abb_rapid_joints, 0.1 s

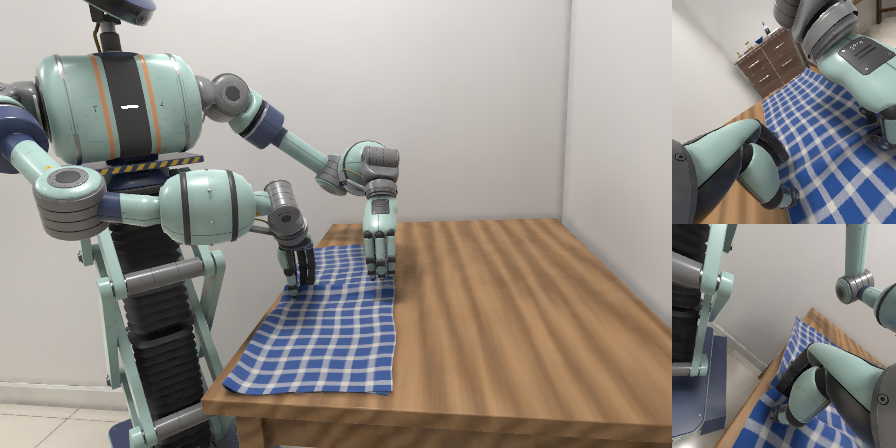R joints 65 -8 -88 67 99 -71 -73, 375 201 766, 1 0 -100, -77 63 -1, 18, tips 15 27 125, 21 60 126, 4 59 126, -13 57 122. L joints 10 49 -8 110 65 -73 -19, 481 325 802, -4 1 -100, -77 64 4, 40, tips 15 -20 125, 21 -74 125, 4 -74 126, -12 -74 122. Torso joints 361. Camera 1162 -198 1117, -81 53 -25, 56 83 -8
T_ROB_R: MoveAbsJ [64.6,-8.2,-87.9,66.5,98.5,-71.1,-72.8], vmax, fine, tool0;
T_ROB_R: g_MoveTo 17.8;
T_ROB_R: Set_thumb [14.8,26.7,125.2];
T_ROB_R: Set_index [21.1,59.5,125.5];
T_ROB_R: Set_middle [3.7,59.4,125.8];
T_ROB_R: Set_ring [-12.6,57.1,121.7];
T_ROB_L: MoveAbsJ [10.0,49.4,-7.5,110.1,64.5,-73.4,-18.5], vmax, fine, tool0;
T_ROB_L: g_MoveTo 39.5;
T_ROB_L: Set_thumb [15.1,-19.6,124.5];
T_ROB_L: Set_index [20.9,-74.1,125.4];
T_ROB_L: Set_middle [4.1,-74.2,125.7];
T_ROB_L: Set_ring [-12.4,-74.3,121.7];
Set_torso [360.7];

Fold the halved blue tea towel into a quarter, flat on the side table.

T_ROB_R: MoveAbsJ [64.2,-8.3,-88.0,65.9,98.6,-71.1,-73.4], vmax, fine, tool0;
T_ROB_R: g_MoveTo 12.3;
T_ROB_R: Set_thumb [15.0,27.3,124.1];
T_ROB_R: Set_index [21.1,54.5,125.5];
T_ROB_R: Set_middle [3.7,53.4,124.8];
T_ROB_R: Set_ring [-12.6,52.1,121.7];
T_ROB_L: MoveAbsJ [10.1,49.4,-7.6,110.0,64.5,-73.5,-18.6], vmax, fine, tool0;
T_ROB_L: g_MoveTo 39.7;
T_ROB_L: Set_thumb [15.1,-19.0,124.4];
T_ROB_L: Set_index [20.9,-74.6,125.6];
T_ROB_L: Set_middle [4.1,-74.4,125.6];
T_ROB_L: Set_ring [-12.4,-74.6,121.5];
